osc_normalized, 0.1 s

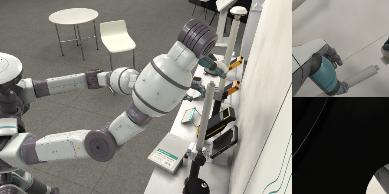R 832 -458 723, 69 -13 -71, 19 98 0, 74, tips 22 10 153, 30 106 155, 6 102 154. L 824 -383 551, 17 -99 0, -99 -17 0, 55, tips 22 -20 153, 30 -95 155, 6 -96 154. Camera 297 -1046 1160, 32 73 -60, 91 -41 0

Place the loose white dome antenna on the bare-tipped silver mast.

[-0.012, -0.007, -0.011, 0.000, 0.000, 0.000, 0.01, 0.000, 0.000, 0.000, 0.000, 0.000, 0.000, 0.000, 0.000, 0.000, -0.001, -0.013, 0.002, 0.000, 0.000, 0.000, 0.08, 0.000, 0.000, 0.000, 0.000, 0.000, 0.000, 0.000, 0.000, 0.000]
